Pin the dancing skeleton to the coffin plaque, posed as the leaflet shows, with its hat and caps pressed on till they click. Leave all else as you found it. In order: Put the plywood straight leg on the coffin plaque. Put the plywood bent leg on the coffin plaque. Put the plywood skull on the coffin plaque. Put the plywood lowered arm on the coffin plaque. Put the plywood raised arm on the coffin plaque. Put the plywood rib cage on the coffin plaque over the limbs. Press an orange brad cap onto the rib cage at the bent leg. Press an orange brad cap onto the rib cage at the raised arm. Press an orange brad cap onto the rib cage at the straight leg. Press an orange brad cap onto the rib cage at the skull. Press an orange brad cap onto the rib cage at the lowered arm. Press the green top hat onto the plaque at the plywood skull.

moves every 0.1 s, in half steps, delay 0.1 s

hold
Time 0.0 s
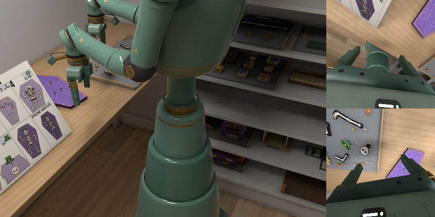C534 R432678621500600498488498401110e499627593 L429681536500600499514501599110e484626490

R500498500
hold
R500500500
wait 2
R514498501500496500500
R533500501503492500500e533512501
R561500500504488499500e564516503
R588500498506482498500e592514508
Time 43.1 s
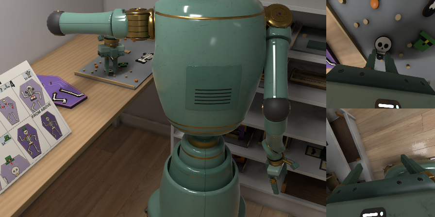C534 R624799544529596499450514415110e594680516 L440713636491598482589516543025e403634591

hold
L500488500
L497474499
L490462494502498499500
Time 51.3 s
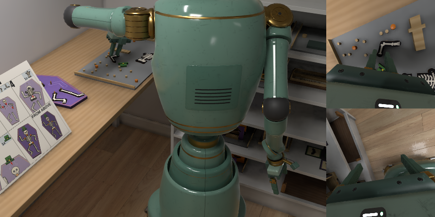C534 R624799544529596499450514415110e594680516 L440708670466594506581526552023e414636613

L498510501
L497510499
L497510499
L496510500
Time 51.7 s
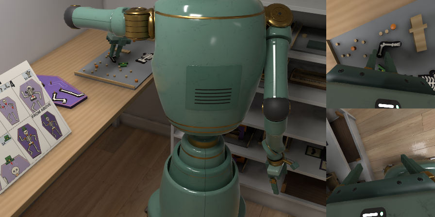C534 R624799544529596499450514415110e594680516 L440710670466594505581526552023e414637613

L497510502
L498510501
L497510499
L497510499
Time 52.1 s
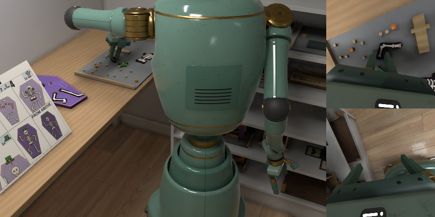C534 R624799544529596499450514415110e594680516 L439712671466594506581526552023e414638613

L497508499
L498504501
hold
L500500500
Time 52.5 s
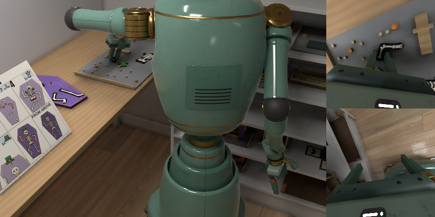C534 R624799544529596499450514415110e594680516 L439714671466594505581526552023e414639613

L500500500502498499477
hold
L500498500500500500500
hold
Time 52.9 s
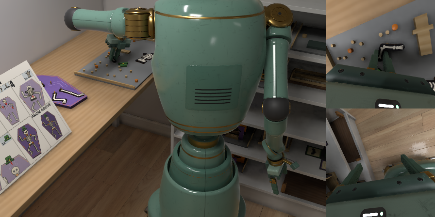C534 R624799544529596499450514415110e594680516 L439714671466594506581526553015e414639613

hold
L500496500
L500494500
L502494499
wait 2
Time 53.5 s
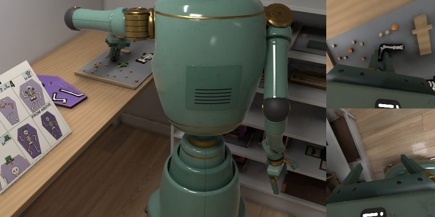C534 R624799544529596499450514415110e594680516 L439713671466594506581526553015e414638613

hold
L499488498
L498476497
L494464494500504500500
L489458488499510498500
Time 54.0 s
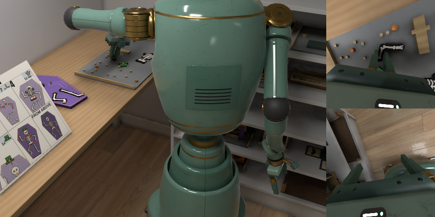C534 R624799544529596499450514415110e594680516 L439711671466594506581526553015e413637613

L474466475498522497500
L458480459497534495500
L440492442496546493500
L426496431493558492500
